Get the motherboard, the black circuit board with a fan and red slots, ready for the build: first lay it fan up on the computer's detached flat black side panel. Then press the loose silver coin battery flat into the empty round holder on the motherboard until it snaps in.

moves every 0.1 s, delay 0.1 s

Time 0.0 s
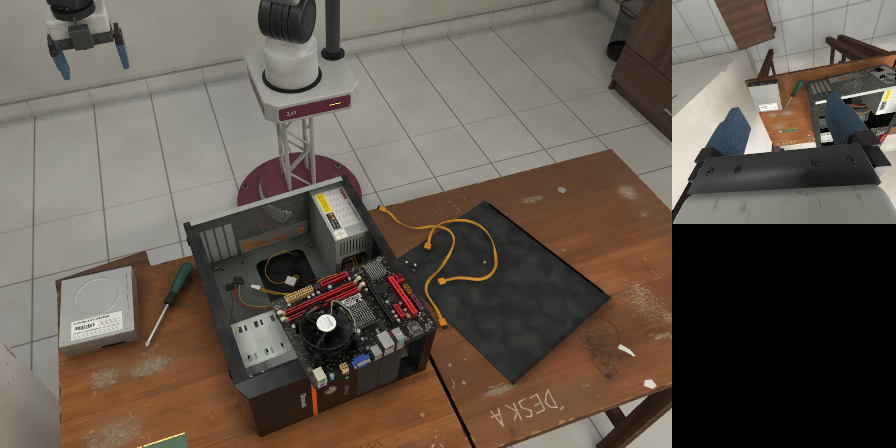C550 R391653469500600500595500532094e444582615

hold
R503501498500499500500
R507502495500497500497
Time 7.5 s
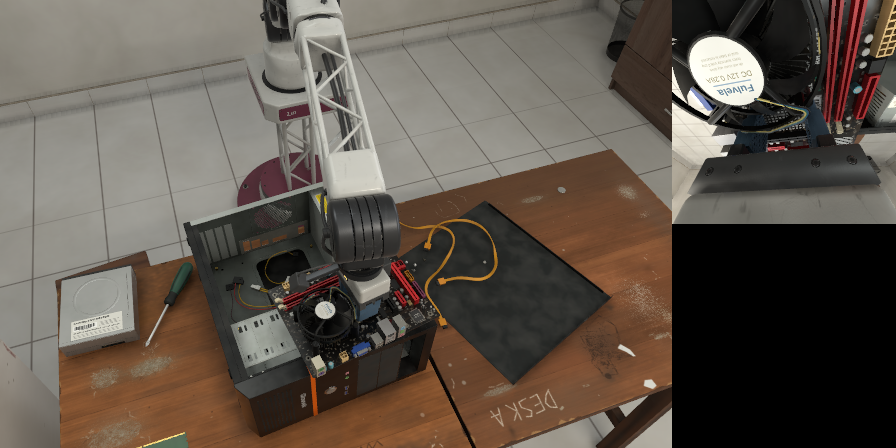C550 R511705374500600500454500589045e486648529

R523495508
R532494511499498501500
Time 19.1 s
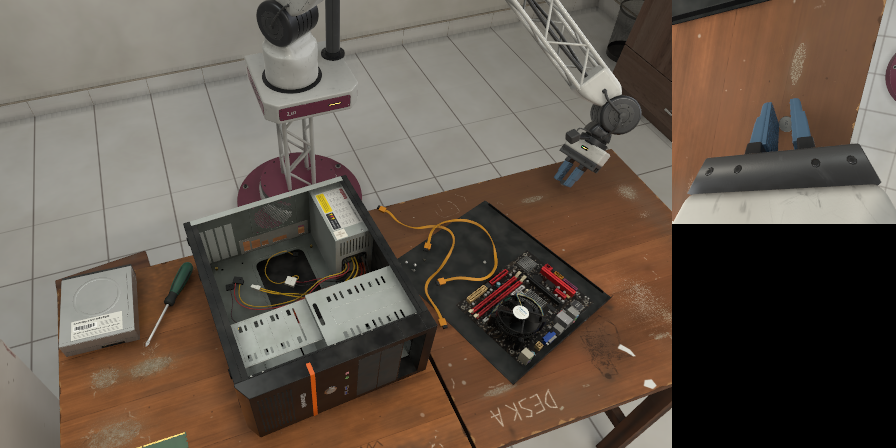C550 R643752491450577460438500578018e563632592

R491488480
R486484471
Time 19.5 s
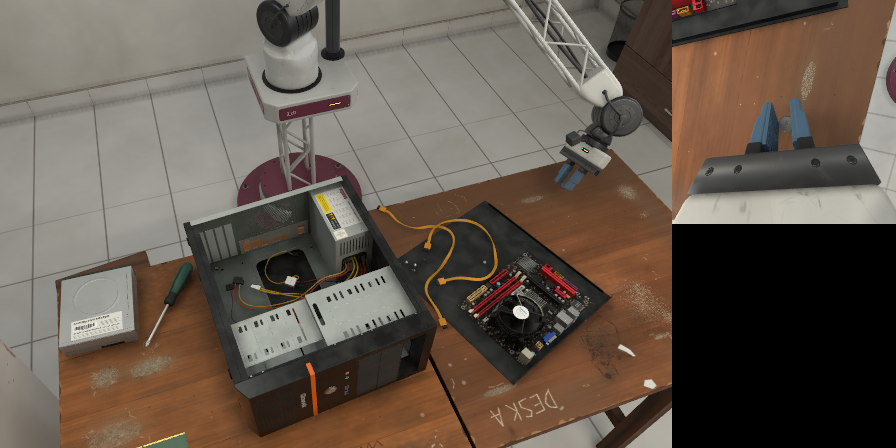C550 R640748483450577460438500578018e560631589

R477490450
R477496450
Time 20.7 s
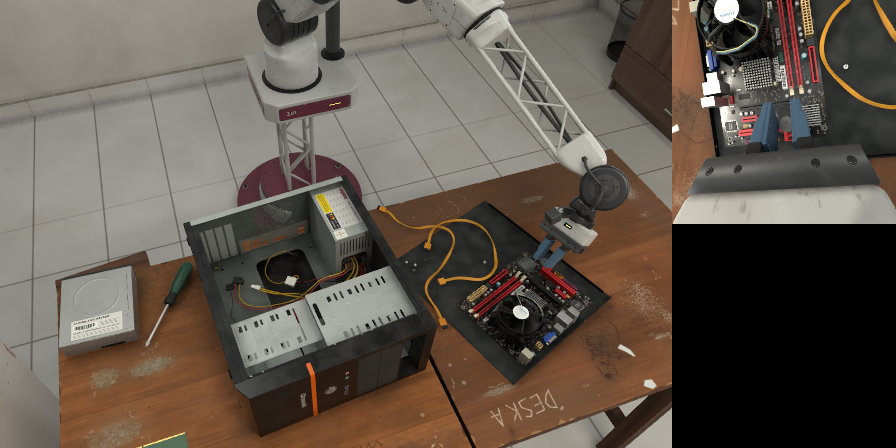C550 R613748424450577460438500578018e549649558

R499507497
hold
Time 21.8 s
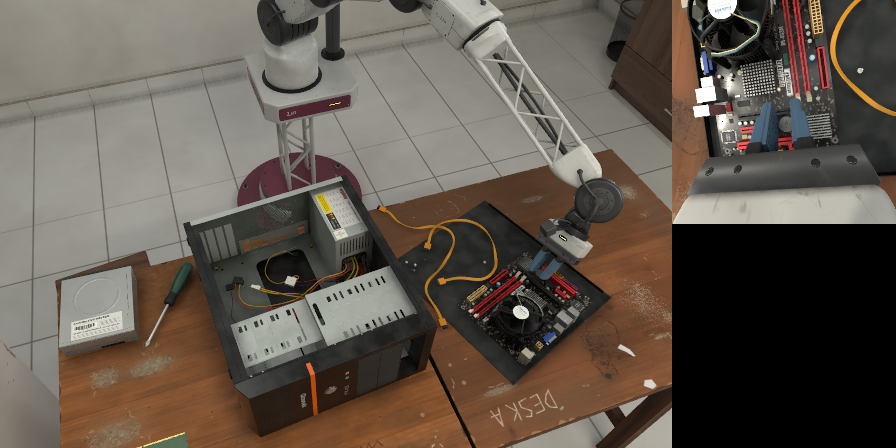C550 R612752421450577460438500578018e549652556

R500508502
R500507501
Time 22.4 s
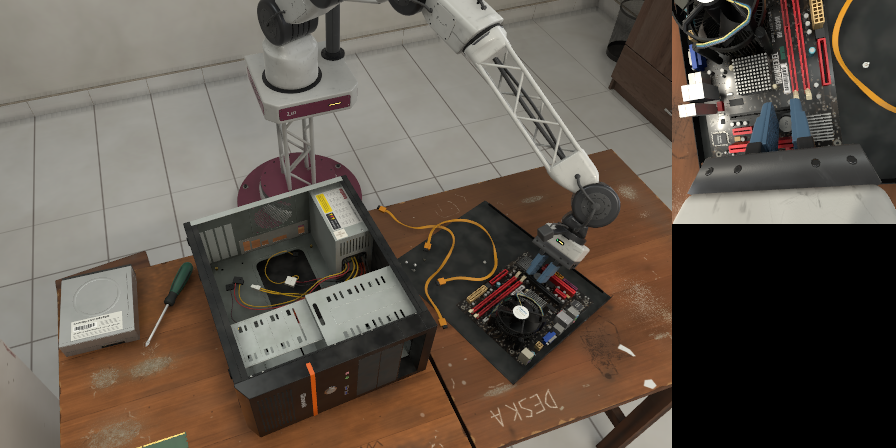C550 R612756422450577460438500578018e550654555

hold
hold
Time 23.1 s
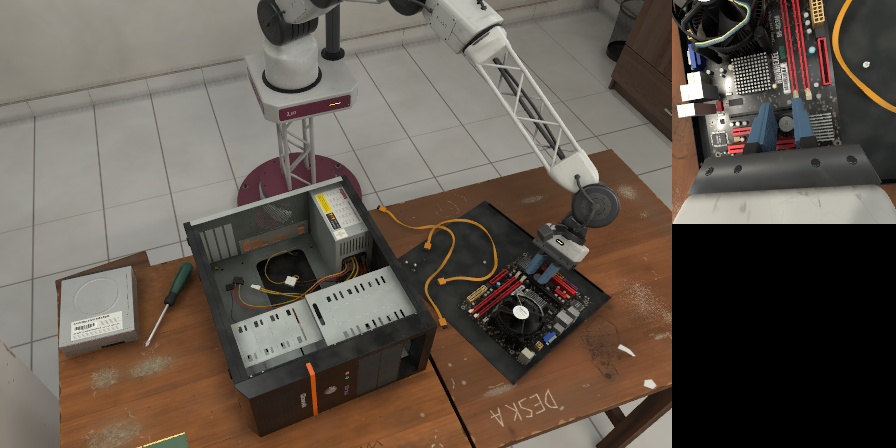C550 R612756422450577460438500578022e550654555

hold
hold
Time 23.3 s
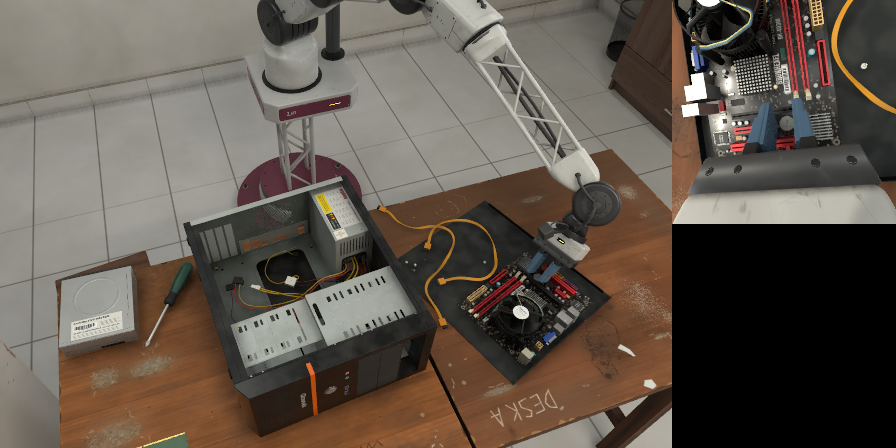C550 R612755422450577460438500578022e550653556

hold
R500500500500500500478
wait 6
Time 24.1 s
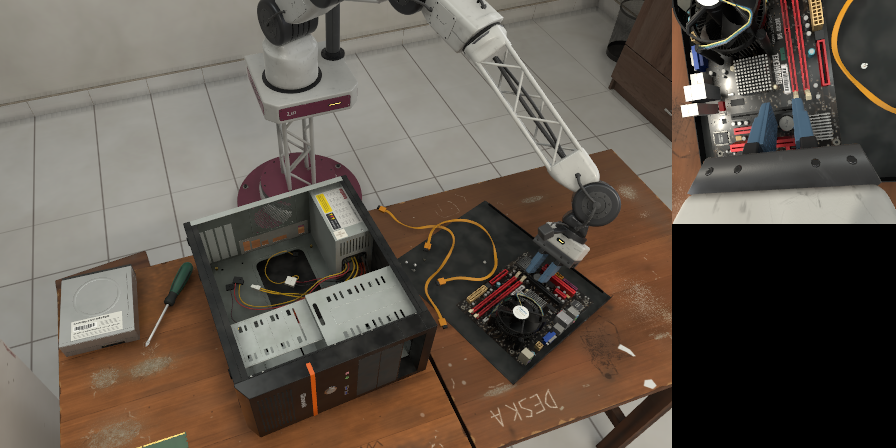C550 R612755422450577460438500578022e550653556

hold
hold
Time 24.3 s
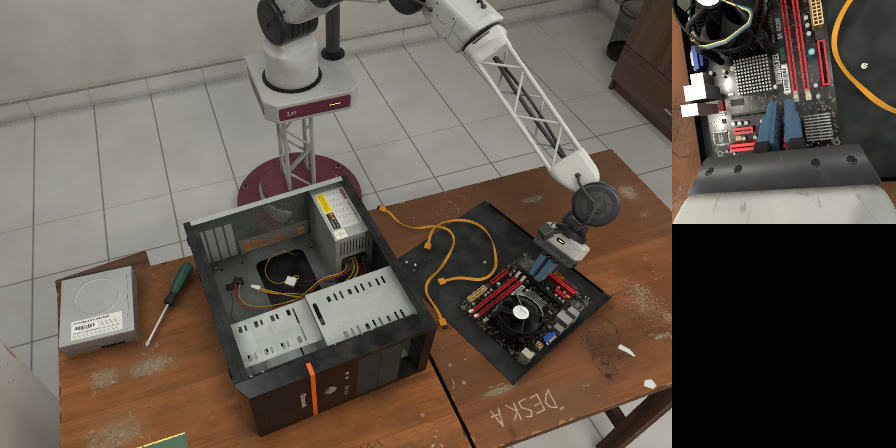C550 R612755422450577460438500578000e550653556

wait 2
R500501500
R500503499
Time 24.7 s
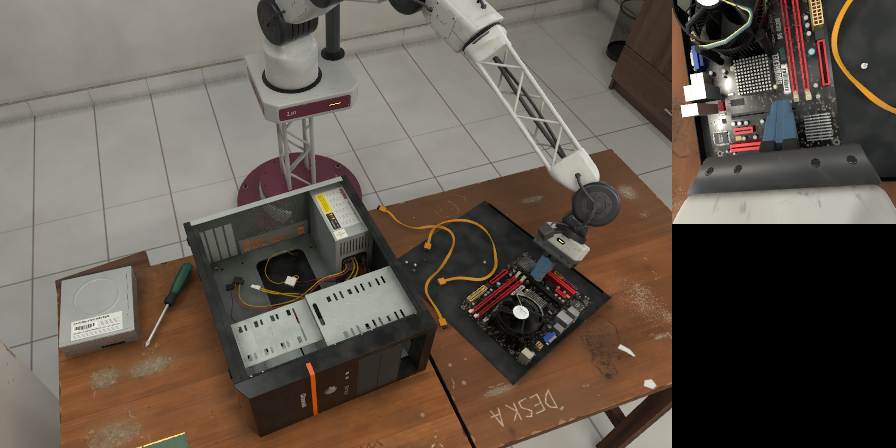C550 R612755422450577460438500578000e550653556

R500504499
R500504500
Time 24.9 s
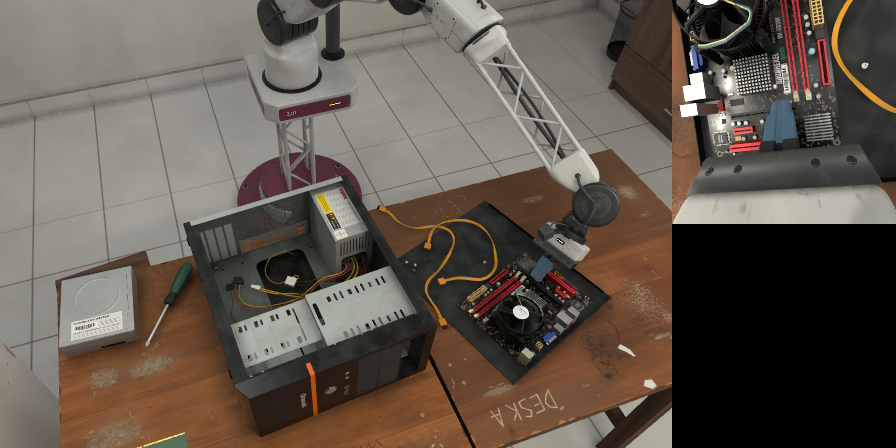C550 R612756422450577460438500578000e550653555

R500504500
R499505500
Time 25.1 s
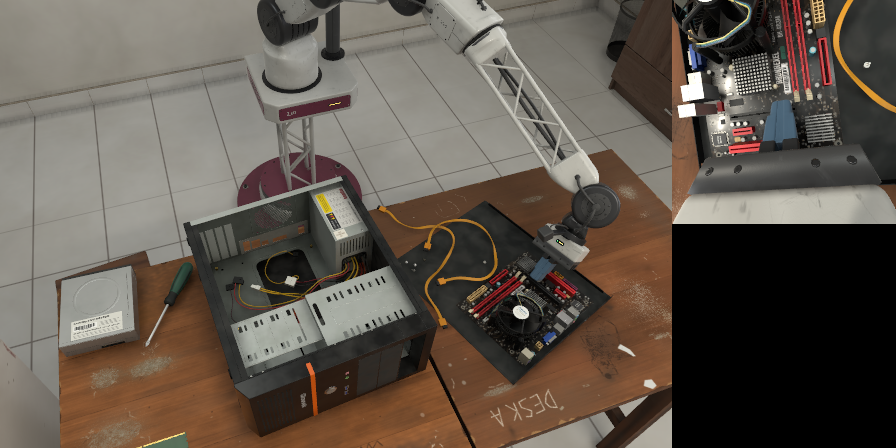C550 R612756422450577460438500578000e550654555

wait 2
R500500500
R499495500500500500514
R499484500500500500508
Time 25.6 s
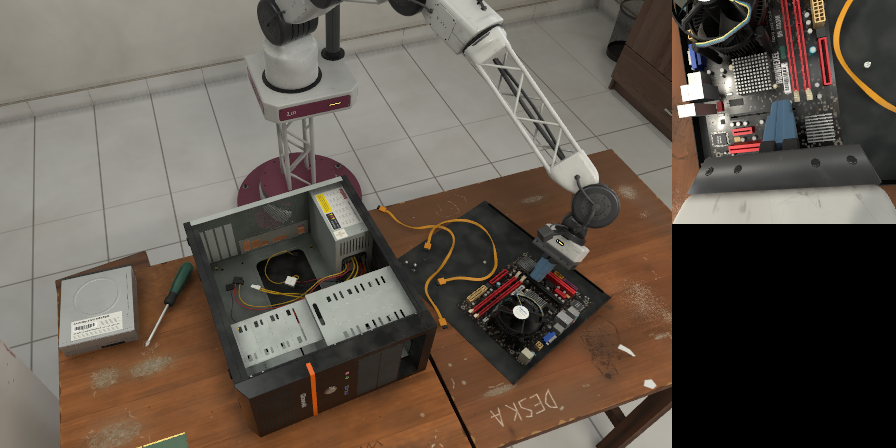C550 R612756422450577460438500578000e550654555

R500472500500500500540
R501463500500500500540
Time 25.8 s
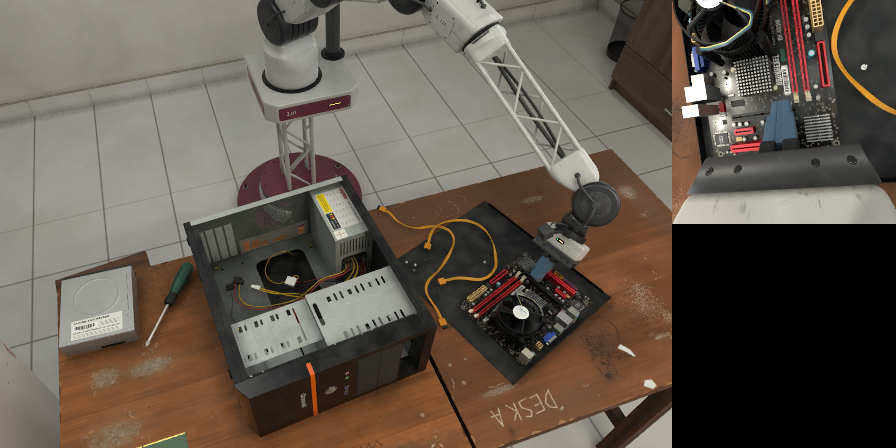C550 R611754422450577460438500578000e549652556

R500459500500500500540
R500460500500500500540
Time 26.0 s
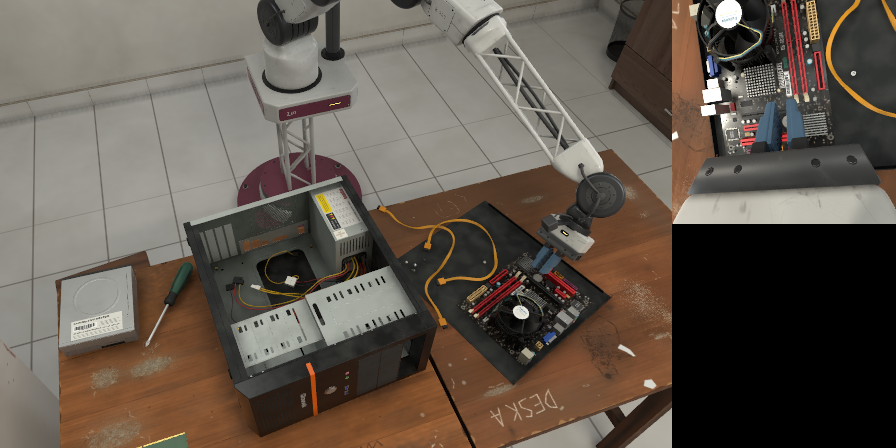C550 R612746422450577460438500578014e549649557

R500466500500500500540
R500476500500500500540
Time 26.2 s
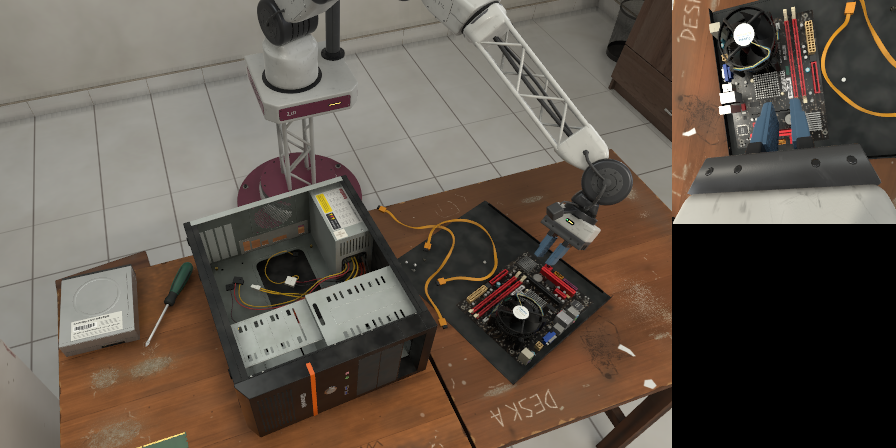C550 R612737422450577460437500578025e547646559

R500484500500500500540
R500493500500501501540
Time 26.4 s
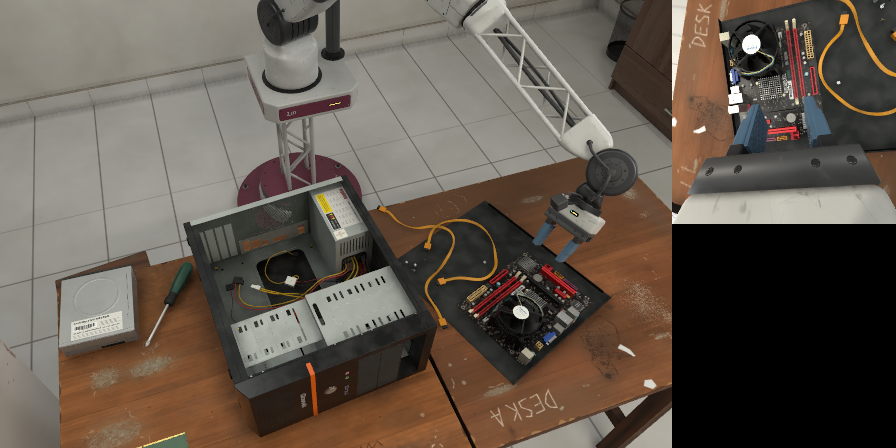C550 R612732422450577460437500578053e546644560

hold
R500501500500500500500
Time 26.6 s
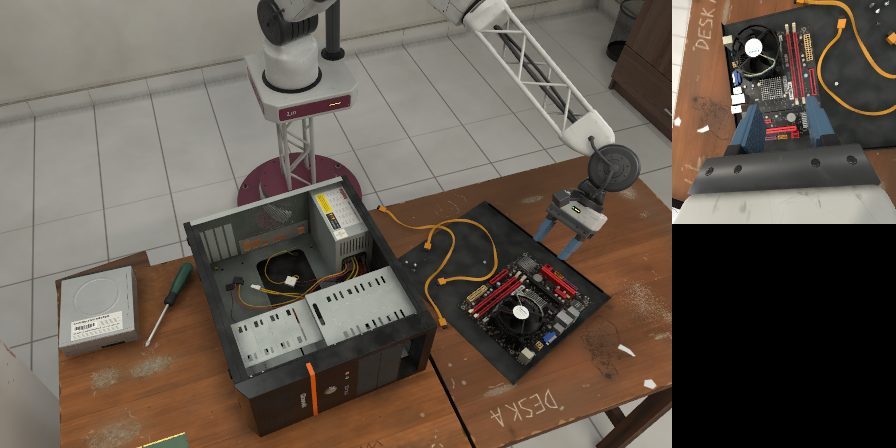C550 R612730422450577460438500578050e546643560

hold
hold
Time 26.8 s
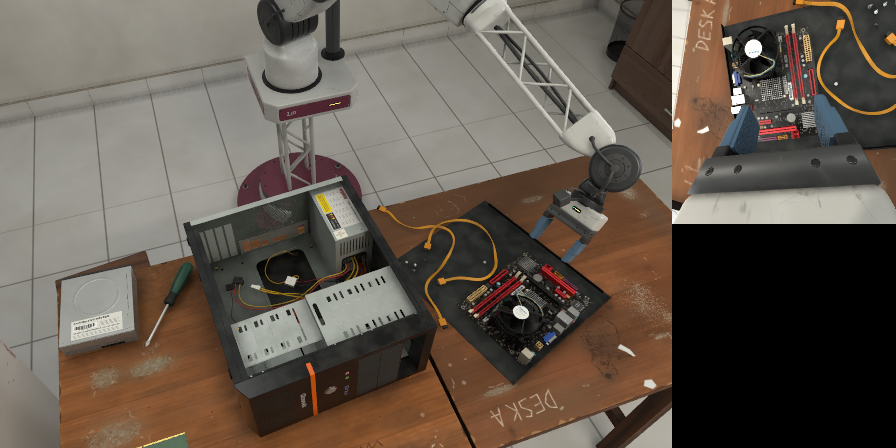C550 R612730422449576460438500579069e546643560

hold
hold
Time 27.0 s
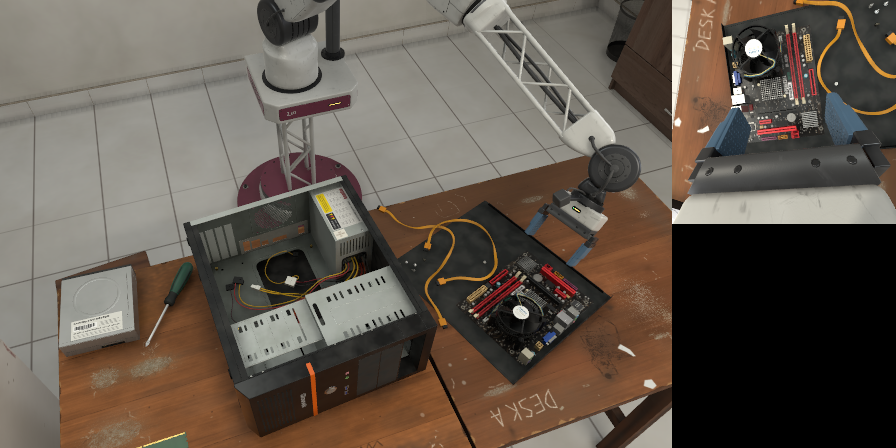C550 R612730422450577460438500578093e546643560

hold
hold
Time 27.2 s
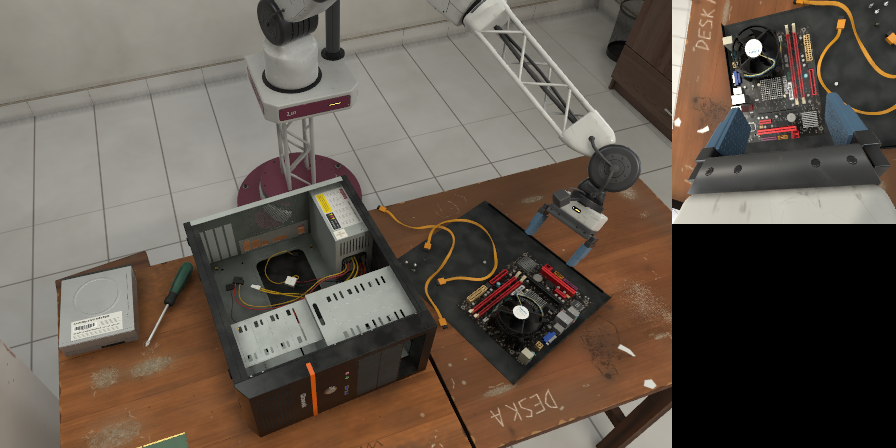C550 R612730422450577460438500578093e546643560

hold
hold
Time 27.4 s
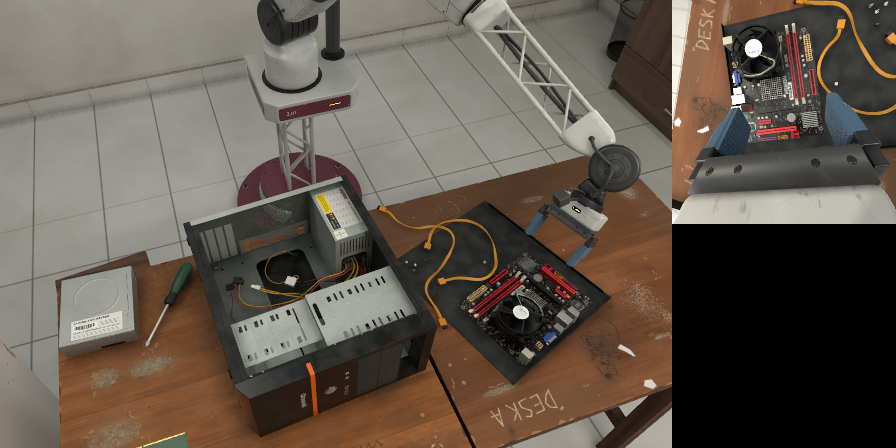C550 R612730422450577460438500578093e546643560

hold
hold
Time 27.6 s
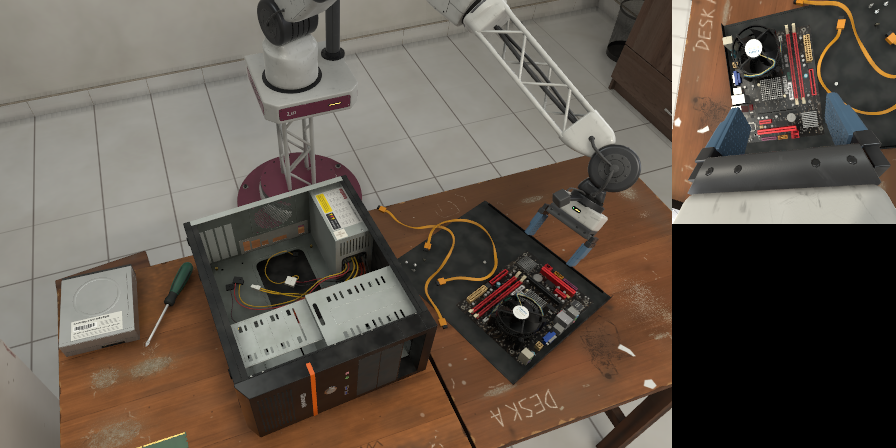C550 R612730422450577460438500578093e546643560

hold
hold
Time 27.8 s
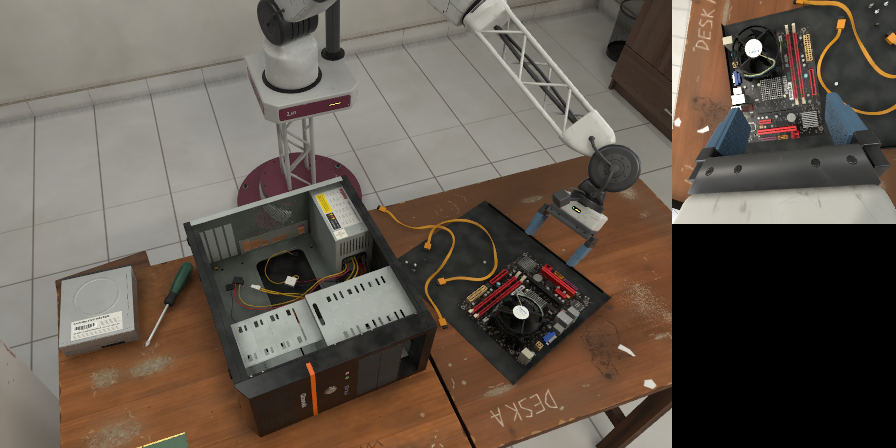C550 R612730422450577460438500578093e546643560

done
